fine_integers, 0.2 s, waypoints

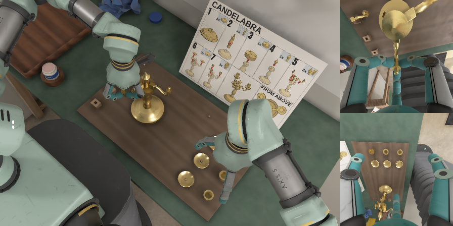R 367 -280 271, 0 0 -100, -87 48 0, 142, tips 0 -82 147, 70 41 146, -71 41 147. L 385 86 186, -7 3 -100, 24 -97 -5, 12, tips 0 14 130, 13 -6 130, -12 -6 131. Base. Camera 73 -321 1011, 38 28 -88, 64 -77 3
36748,-27997,27125,15933,-27044,-23,14210,0,-8204,14664,7038,4093,14645,-7058,4103,14662,38538,8587,18636,-30747,-3799,1066,1186,0,1395,13025,1267,-618,13009,-1244,-583,13079,0,0,0

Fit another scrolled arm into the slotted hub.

36782,-28019,27105,15931,-27045,-40,14210,0,-8206,14660,7053,4139,14637,-7056,4133,14646,38772,8553,18426,-30878,-3817,807,0,0,402,12331,171,389,12109,-129,96,12230,-10,7,0
